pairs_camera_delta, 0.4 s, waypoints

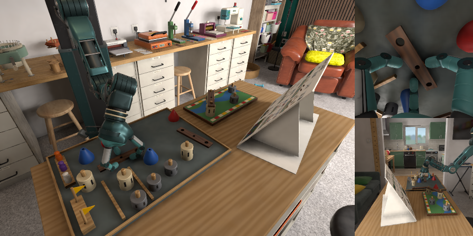R -179 137 627, 1 83 56, 38 -52 76, 48, tips 0 -32 136, 28 16 137, -28 16 136. Base. Camera 470, -2 -83 -56

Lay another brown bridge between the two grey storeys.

position x=+0 y=+0 z=+0 rotation rx=-0.1 ry=-0.5 rz=-0.5 grip=-9 thumb thumb_x=+0 thumb_y=+4 thumb_z=+0 index index_x=-4 index_y=-3 index_z=+0 middle middle_x=+4 middle_y=-2 middle_z=+0
